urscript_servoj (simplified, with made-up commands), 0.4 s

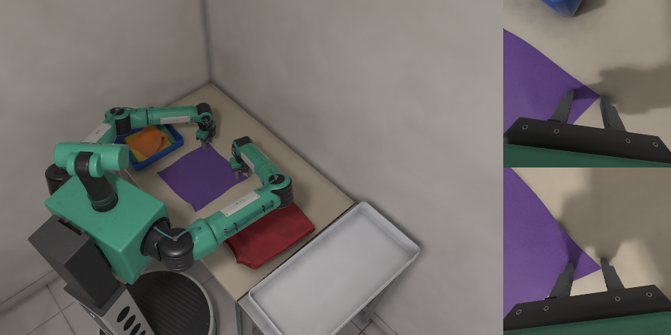R joints 88 24 -110 82 -88 69 10, 644 -115 13, -1 1 -100, 73 -69 -2, 46. L joints 76 21 -88 63 -99 82 -40, 717 137 13, -2 0 -100, 99 12 -2, 46. Torso joints 635. Base. Camera -304 -755 1543, 52 33 -79, 53 -85 0
right: servoj([1.5318, 0.4245, -1.9170, 1.4230, -1.5372, 1.2052, 0.1806])
right: rq_move(149)
left: servoj([1.3254, 0.3624, -1.5441, 1.1053, -1.7350, 1.4262, -0.7035])
left: rq_move(149)
set_torso([0.635])
set_base([0.000, 0.000, 0.0000])

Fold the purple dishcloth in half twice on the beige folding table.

right: servoj([1.5225, 0.4275, -1.9095, 1.4000, -1.5185, 1.2056, 0.1492])
left: servoj([1.3155, 0.3609, -1.5479, 1.0999, -1.7401, 1.4131, -0.7055])
left: rq_move(148)
set_base([0.000, 0.000, 0.0002])
